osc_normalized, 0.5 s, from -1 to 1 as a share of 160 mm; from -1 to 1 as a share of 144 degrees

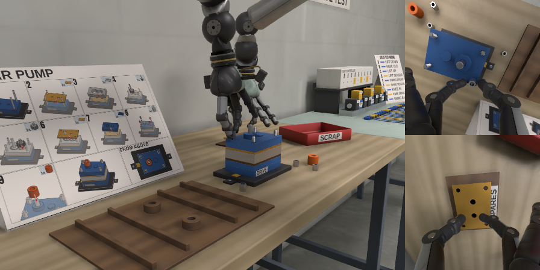R 644 -237 70, 0 1 -100, -100 1 0, 24, tips 0 -22 145, 23 103 129, 0 20 147, -23 102 129. L 477 53 116, -11 -9 -99, -25 97 -6, 20, tips 0 19 146, 23 -103 128, 0 -19 145, -23 -104 128. Base. Camera -32 737 287, 65 -73 -21, -75 -66 -1

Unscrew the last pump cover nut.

[0.000, 0.000, 0.000, 0.000, 0.000, 0.000, 0.61, 0.000, 0.000, 0.000, 0.000, 0.000, 0.000, 0.000, 0.000, 0.000, 0.000, 0.000, 0.000, 0.000, 0.001, 0.041, -0.045, -0.042, -0.423, 0.64, 0.000, -0.001, -0.006, 0.000, 0.007, 0.007, 0.000, -0.001, 0.006, 0.000, 0.007, 0.007, 0.000, 0.000, 0.000]
